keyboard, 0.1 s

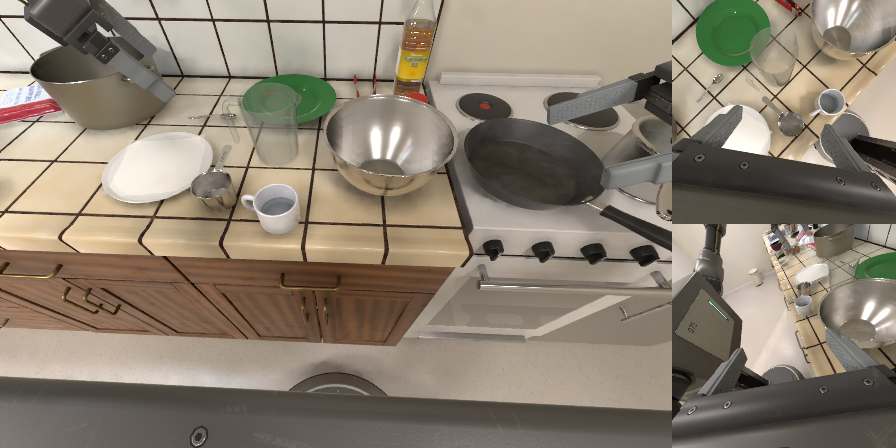R 250 169 229, -89 45 6, 13 13 98, 110. L -259 181 408, 36 88 32, 49 11 -86, 110. Camera 445, 0 81 59, 100 0 0

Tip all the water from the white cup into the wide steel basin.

L> d11 f11 s6 e3 l2
